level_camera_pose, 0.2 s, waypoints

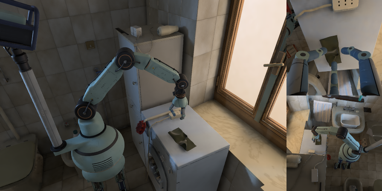R 186 794 920, 0 100 0, 97 0 -25, 44, tips 0 -30 146, 26 15 145, -26 15 145. Camera 940, -4 56 83, 100 6 0
R546699480500600500597500475044t500500500i500500500m500500500

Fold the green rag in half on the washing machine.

R546701479500600500600500490040t500503499i497499500m503498500
